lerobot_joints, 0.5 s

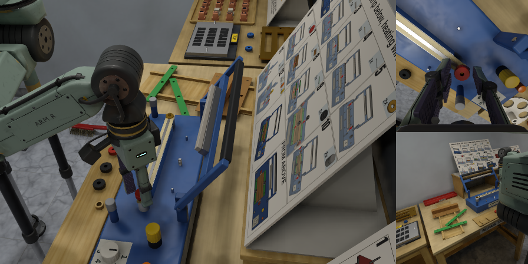R joints 88 83 -64 98 86 -116 -31, 598 -351 111, 1 -1 -100, 63 -78 2, 36. Torso joints 606. Base. Camera 793 -822 660, -13 76 -64, 99 14 -4
{"j1.pos": 87.9, "j2.pos": 83.2, "j3.pos": -64.0, "j4.pos": 98.3, "j5.pos": 85.6, "j6.pos": -116.2, "j7.pos": -31.2, "grip.pos": 30, "t1.pos": 606.2, "forward.pos": 0.0, "left.pos": 0.0, "turn_left.pos": 0.0}

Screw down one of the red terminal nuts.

{"j1.pos": 87.8, "j2.pos": 83.2, "j3.pos": -64.0, "j4.pos": 98.1, "j5.pos": 85.5, "j6.pos": -116.1, "j7.pos": -31.6, "grip.pos": 0, "t1.pos": 606.2, "forward.pos": 0.0, "left.pos": -0.1, "turn_left.pos": 0.0}
